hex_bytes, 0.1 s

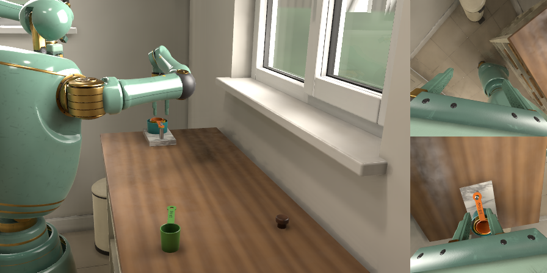R -161 419 1616, 0 100 0, -96 0 -28, 34. L -598 296 1684, 0 100 0, 80 0 -61, 110. Base. Camera 541, 1 30 95, 100 -3 0

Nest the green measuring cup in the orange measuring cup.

82B7F97F1800800800AFF800800800800800800000800800800
